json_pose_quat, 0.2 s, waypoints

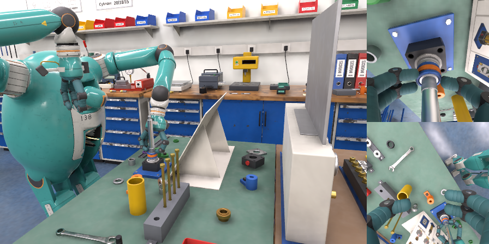R 322 -279 307, 0 0 -100, -84 54 0, 47, tips 0 -33 130, 12 31 131, -12 31 131. L 399 4 76, -5 -38 -92, 97 -26 5, 31, tips 0 27 130, 12 -20 129, -12 -22 131. Base. Camera 843 -850 457, -33 91 -26, 94 33 -4
{"right": {"position": [0.322, -0.279, 0.307], "rotation": [0.002, 0.482, -0.876, -0.001], "gripper": 0.047, "thumb": [0.000, -0.033, 0.130], "index": [0.012, 0.031, 0.131], "middle": [-0.012, 0.031, 0.131]}, "left": {"position": [0.399, 0.004, 0.076], "rotation": [0.139, 0.781, 0.594, -0.136], "gripper": 0.031, "thumb": [0.000, 0.027, 0.130], "index": [0.012, -0.020, 0.129], "middle": [-0.012, -0.022, 0.131]}, "base": [0.000, 0.000, 0.000]}

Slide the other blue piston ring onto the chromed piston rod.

{"right": {"position": [0.324, -0.278, 0.307], "rotation": [-0.004, 0.486, -0.874, -0.005], "gripper": 0.048, "thumb": [0.000, -0.032, 0.130]}, "left": {"position": [0.400, 0.004, 0.074], "gripper": 0.049, "thumb": [0.000, 0.033, 0.130], "index": [0.012, -0.032, 0.131], "middle": [-0.012, -0.032, 0.131]}}
